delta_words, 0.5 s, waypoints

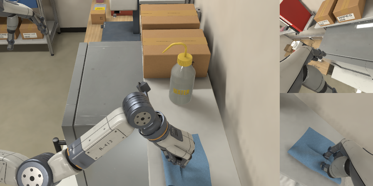R 82 652 449, -9 100 -1, 99 9 5, 0, tips 19 44 123, 24 55 125, 6 36 72, -9 33 67, -20 33 63. L -345 501 784, 0 100 0, -69 0 -73, 96, tips 15 12 123, 21 -106 124, 4 -106 125, -13 -107 122, -28 -104 102. Camera 2124, 0 68 73, 100 0 0

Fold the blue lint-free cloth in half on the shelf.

R right 66 down 5 away 5 tipright 12t502507497i498493497m500499500r500500500l501500500 L right 0
